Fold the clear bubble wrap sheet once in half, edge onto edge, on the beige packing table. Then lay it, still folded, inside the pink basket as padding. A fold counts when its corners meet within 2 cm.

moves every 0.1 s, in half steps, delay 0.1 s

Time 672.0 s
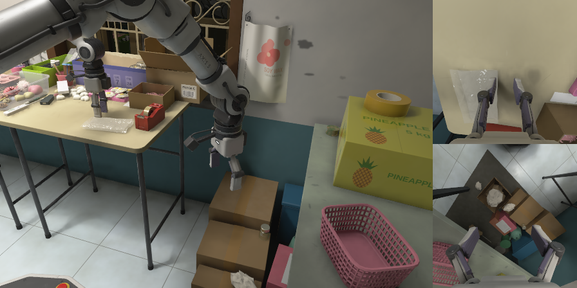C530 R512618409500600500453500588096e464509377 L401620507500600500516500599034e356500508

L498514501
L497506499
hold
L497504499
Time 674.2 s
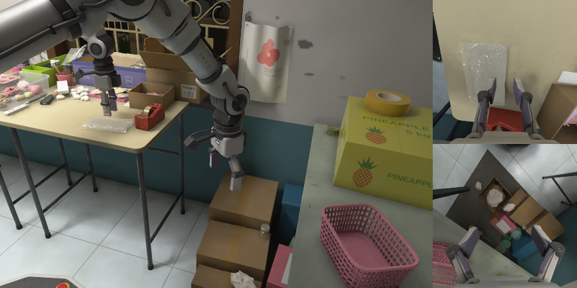C530 R512618409500600500453500588096e464508377 L412615501500600500516500599034e373492498

hold
hold
L501508496
L502522495500502500500
L502532495
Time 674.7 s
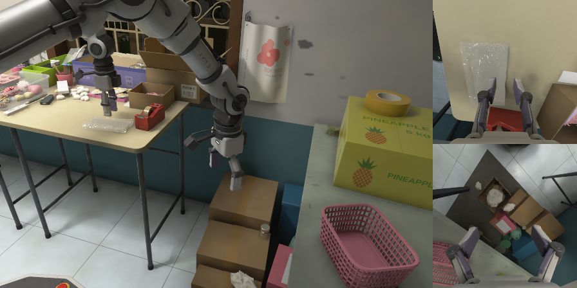C530 R512618409500600500453500588096e464508377 L412615500500600500516500599034e374492498

L503532497500502500500
L501524497502502499500
L499514496502502499492
L497506491
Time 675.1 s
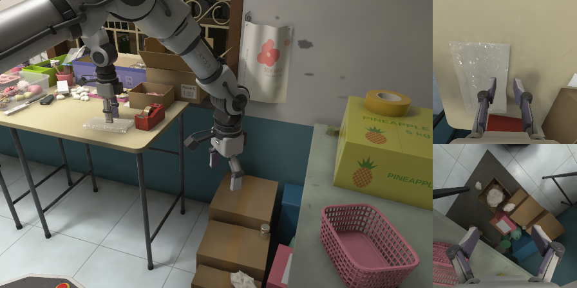C530 R512618409500600500453500588096e464508377 L413622500499600500517500598034e380496498

L496504489500500500483
L496504489494500502500
L498502490488500502491
L497502491478500504500
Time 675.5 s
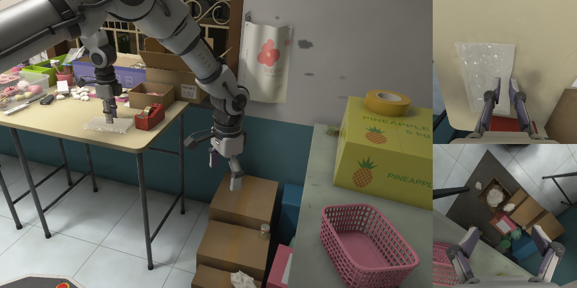C530 R512618409500600500453500588096e464509377 L413622498499600499518501598017e380496498

L497500492472500506495
L497500491464500507500
L498500490463500505500
L497500492474498503500
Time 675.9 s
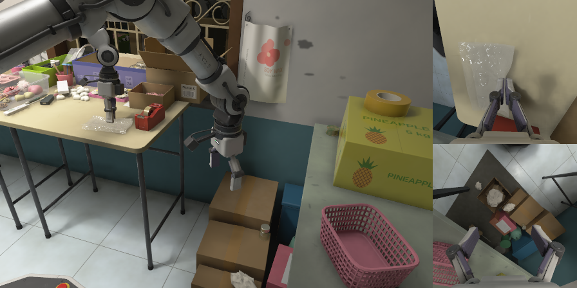C530 R512618409500600500453500588096e464508377 L413622497495598481518519597002e379499501

hold
hold
hold
R495496498505500502500 L498492494
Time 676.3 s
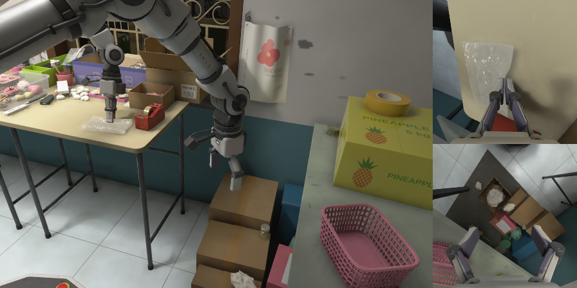C530 R512618409500600500453500588096e464508377 L413622497494595470517531594002e378502502

R492492496510500505500 L497480492497500499500
R487484492518500508500 L495458491493498498500
R479476488526500514500 L493438488491494499500
R473470489534500518500 L494422479487492498500
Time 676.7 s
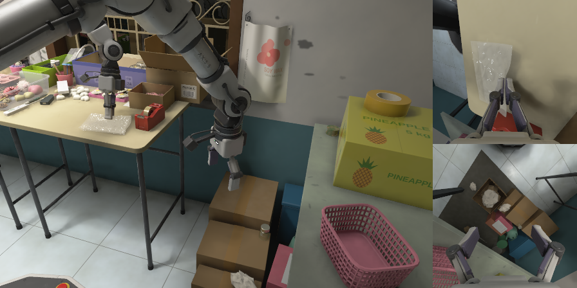C530 R510616408496600508453491588096e465506374 L412617496495594467516533593002e375500503

R473468489539500520500 L499410468482490498500
R473466489540500522500 L505408456475490496500
R470466487540500522500 L511410443471488498500
R470466487540500522500 L519416434469486496500
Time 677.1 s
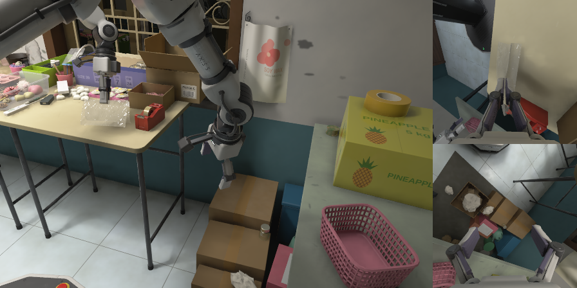C530 R504609406483593533457463582096e468499365 L413600489500589455511545589002e363492501

R470466487542500523497 L529422426466484495500
R470466487542500523500 L542440421464482494500
R470466487542500523500 L557456418459480493500
R472466487540498522500 L572474417457480492500
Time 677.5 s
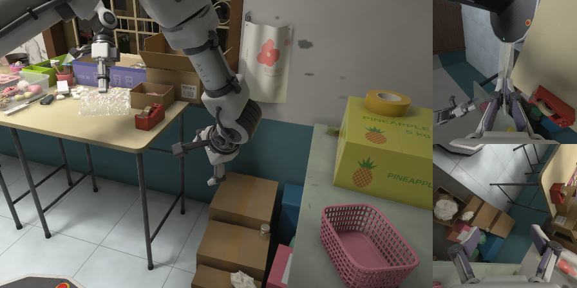C530 R498603404471577557464436568093e474497353 L419586475509577437503563578002e362485497

R472466487540498522500 L579486418459478492500
R472466487540500522500 L583492419459478492500
R469466486540500522500 L583492419459478492500
R469464486542498523500 L585492418457478492500
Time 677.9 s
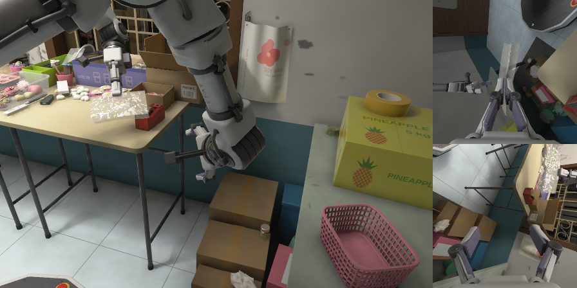C530 R493596402461554575475416548093e479498343 L435583459521557421496582558002e379486490

R469464486542498523500 L583494419457478492500
R471464485542500523497 L584494421459478492500
R471464485540500522500 L583494423459478492500
R472468487537498521500 L576494428461478491500
